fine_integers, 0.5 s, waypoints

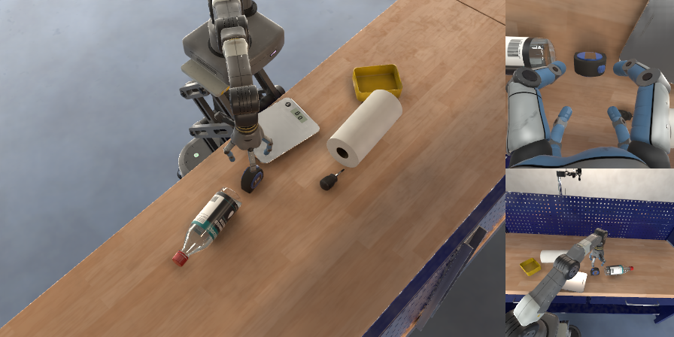R 435 -316 147, 0 0 -100, 55 83 0, 78, tips 0 -46 123, 45 0 123, 0 45 123, -45 0 123. Camera 1105 -884 1411, -42 36 -84, 71 70 -5
43545,-31570,14657,-9073,-30063,37,7764,0,-4581,12309,4521,0,12283,0,4523,12283,-4524,0,12284

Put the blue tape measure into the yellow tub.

43327,-31411,5304,-9435,-30021,-77,7787,0,-4551,12331,4569,0,12276,0,4571,12277,-4572,0,12277
